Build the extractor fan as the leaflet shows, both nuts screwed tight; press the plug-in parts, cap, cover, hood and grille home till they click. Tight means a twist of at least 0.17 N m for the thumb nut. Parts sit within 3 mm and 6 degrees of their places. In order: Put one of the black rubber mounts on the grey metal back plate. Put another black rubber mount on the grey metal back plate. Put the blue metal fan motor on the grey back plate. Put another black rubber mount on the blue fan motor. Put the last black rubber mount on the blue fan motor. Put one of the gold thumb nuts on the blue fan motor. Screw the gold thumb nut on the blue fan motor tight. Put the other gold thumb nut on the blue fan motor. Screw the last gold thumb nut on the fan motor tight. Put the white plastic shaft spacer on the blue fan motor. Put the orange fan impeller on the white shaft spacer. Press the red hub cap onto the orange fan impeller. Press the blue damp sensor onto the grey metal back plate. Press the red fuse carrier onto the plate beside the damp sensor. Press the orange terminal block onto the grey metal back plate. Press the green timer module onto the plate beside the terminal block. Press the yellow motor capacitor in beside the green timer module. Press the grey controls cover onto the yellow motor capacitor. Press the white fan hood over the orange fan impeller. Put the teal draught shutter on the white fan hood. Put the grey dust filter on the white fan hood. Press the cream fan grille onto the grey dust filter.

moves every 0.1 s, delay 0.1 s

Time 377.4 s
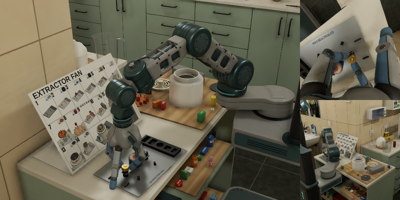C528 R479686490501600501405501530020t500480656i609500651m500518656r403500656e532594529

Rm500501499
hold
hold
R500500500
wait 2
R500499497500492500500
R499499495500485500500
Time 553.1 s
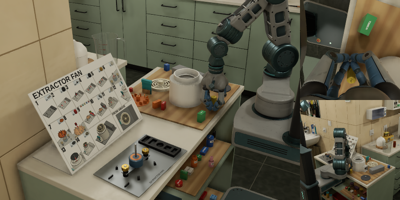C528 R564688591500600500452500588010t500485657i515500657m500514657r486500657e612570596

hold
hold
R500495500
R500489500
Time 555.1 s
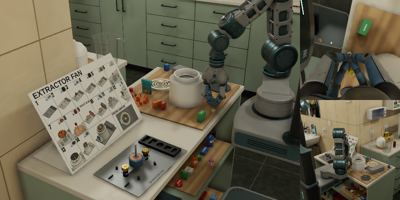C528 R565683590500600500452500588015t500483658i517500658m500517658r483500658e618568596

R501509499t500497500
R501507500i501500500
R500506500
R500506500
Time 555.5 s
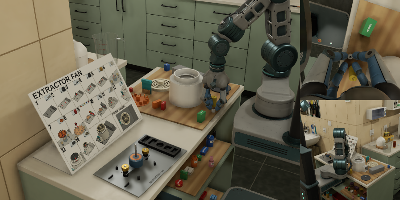C528 R565687589500600500452500588024t500478657i522500657m500521658r478500657e615569596

R500507500
R500505500
hold
hold
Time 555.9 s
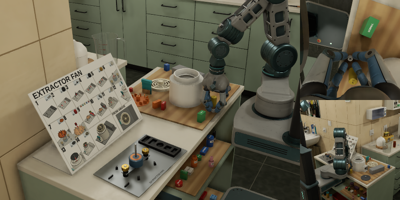C528 R565689589500600500452500588024t500478657i522500657m500521658r478500657e612569596

Rt500502500i498500500m500498500r502500500
R500501500t500502499i496500498m500496498r503500499
R500503500t500501500i499500500m500499500r501500500
R500504500t500501499i497500499m500497499r502500499
R500504500t500504498i494500497m500493497r506500497
R500504500t500505498i492500497m500492497r508500497
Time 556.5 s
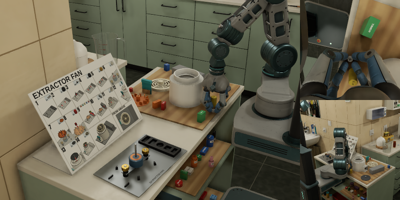C528 R565690589500600500452500588020t500480657i520500657m500519657r480500657e611570596

R500504500i494500497m500494497
R500504500t500501500i498500499m500498499r502500499
R500505500i499500500
Rm500499500
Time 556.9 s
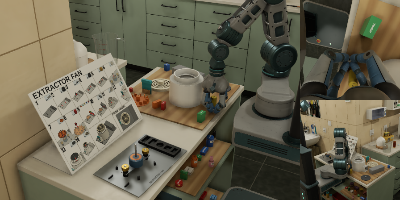C528 R565691589500600500452500588011t500484655i514500654m500513654r485500655e610570596

R500503500
hold
hold
hold
R500504501
hold
hold
Rt500502499i496500498m500496498r503500499
Rt500503499i495500498m500495498r504500499
hold
hold
Rr504500498
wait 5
R500501500
Rt500501500i497500499m500498499r502500500
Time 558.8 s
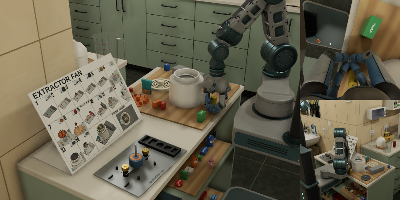C528 R565691589500600500452500588011t500484655i514500655m500513655r485500654e610570596

R501501500i498500499m500499499r501500500
R501500500i499500500r500500501e504502497
R500500500m500499500
R500499500t500501500i499500499m500499500
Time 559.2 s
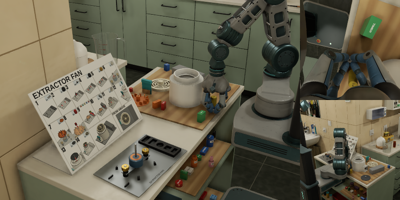C528 R565691589500600500452500588012t500483656i515500655m500514655r484500655e611570595

R499498501t500499500i499500499m500499500
R500498501t500501500
Ri499500500r502500499
Rt500501500
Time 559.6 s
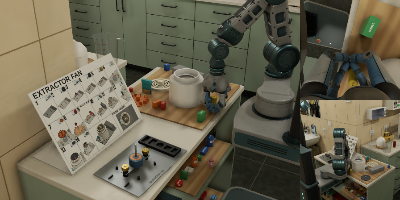C528 R565690589500600500452500588011t500484656i514500655m500514655r485500656e612570595

hold
Rt500501502i501500503m500500503r500500503
R500500500
Rt500500501i504500502m500502502r501500502
Rt500501498i498500498m500499498r502500498
Rt500502498i496500498m500496497r503500497
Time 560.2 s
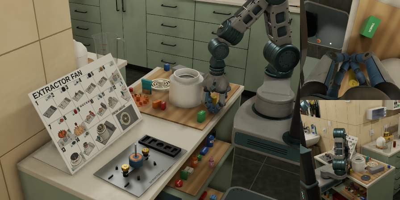C528 R565690589500600500452500588011t500485657i516500657m500514658r486500658e612570595

Rt500503499m500495498r503500498
Rt500502500
R500500500m500497499r503500499
hold
hold
Rt500502499
Rm500497498
hold
Rm500496498
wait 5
Rt500501499i499500499m500499499r502500499
Rt500499500i501500500m500501500r499500500
Rt500498500i502500500m500502500r498500500
Rt500496500i504500500m500503500r496500500
Ri503500500m500503500
Rt500498500
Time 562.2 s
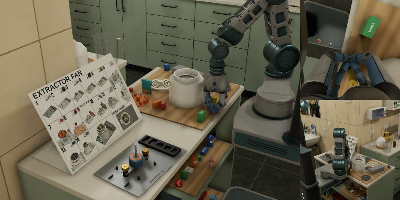C528 R565690589500600500452500588011t500484656i516500656m500514656r485500656e612570595

Rt500499501i502500501m500503501r498500501
Rt500499501i502500501m500504501r498500501
Rt500499501r498500501
Rt500499500m500503501r498500501
hold
